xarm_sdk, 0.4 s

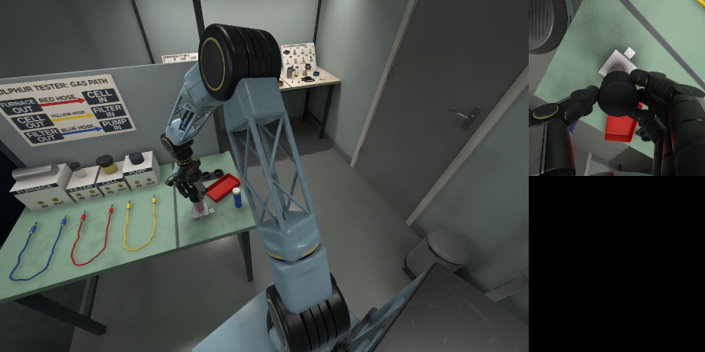R 698 0 956, 0 0 -100, 95 30 0, 51, tips 0 -36 176, 30 26 177, 0 39 179, -30 26 176. Camera 5 152 1661, 57 -45 -69, -62 -79 0
arm.set_servo_cartesian([698.0, -0.5, 955.9, 180.0, 0.3, 107.4])
arm.set_gripper_position(287)
arm.move_thumb(0.0, -36.1, 175.5)
arm.move_index(30.3, 26.1, 177.0)
arm.move_middle(0.0, 38.6, 178.5)
arm.move_ring(-30.3, 26.1, 176.1)

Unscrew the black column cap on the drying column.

arm.set_servo_cartesian([699.3, 0.6, 956.9, 180.0, -0.1, 153.8])
arm.set_gripper_position(205)
arm.move_thumb(0.0, -22.9, 172.2)
arm.move_index(30.3, 24.9, 176.7)
arm.move_middle(0.0, 25.7, 176.2)
arm.move_ring(-30.3, 25.8, 176.1)
